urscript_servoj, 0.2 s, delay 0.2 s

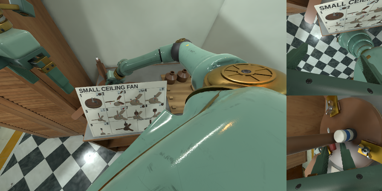R joints 75 49 -97 89 78 -30 80, 589 -210 899, 53 43 -74, -24 -76 -61, 25. L joints 121 12 -89 92 154 -116 58, 404 -4 1208, 0 0 -100, -89 -46 0, 110. Torso joints 367. Base. Head -46 54. Camera 107 -52 1393, 40 -42 -81, -72 -70 0
servoj([1.3172, 0.8600, -1.6857, 1.5512, 1.3613, -0.5191, 1.3959]) # right
rq_move(196) # right
servoj([2.1095, 0.2019, -1.5551, 1.6084, 2.6860, -2.0331, 1.0100]) # left
rq_move(0) # left
set_torso([0.367])
set_base([0.000, 0.000, 0.0000])
set_head([-0.8001, 0.9503])

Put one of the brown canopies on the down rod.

servoj([1.3404, 0.9340, -1.6766, 1.6644, 1.3365, -0.5744, 1.4630]) # right
set_base([0.000, 0.000, 0.0002])
